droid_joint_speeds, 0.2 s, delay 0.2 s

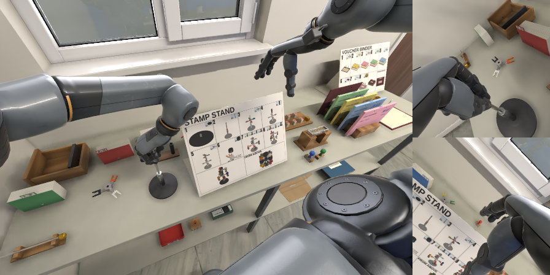R joints 47 147 -58 115 -39 44 162, 421 -436 377, 0 0 -100, 100 0 0, 96, tips 17 -13 122, 29 106 124, 6 107 125, -18 107 121. L joints 108 12 -103 65 -81 100 -33, 499 -65 176, -1 0 -100, -19 -98 0, 0, tips 20 -42 123, 24 -53 125, 6 -47 123, -13 -42 57. Torso joints 615. Base. Camera 121 -41 621, 61 -34 -72, -49 -87 0

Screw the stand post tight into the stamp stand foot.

[0.00, 0.00, 0.00, 0.00, 0.00, 0.00, 0.00, 0.00, 0.000, 0.000, 0.000, 0.000, 0.000, 0.000, 0.000, 0.000, 0.000, 0.000, 0.000, 0.000, 0.11, 0.31, 0.02, 0.64, -0.43, -0.50, -0.60, 1.00, 0.000, 0.000, 0.000, 0.000, 0.000, 0.000, 0.000, 0.000, 0.000, 0.000, 0.000, 0.000, 0.000, 0.000, 0.000, 0.00]
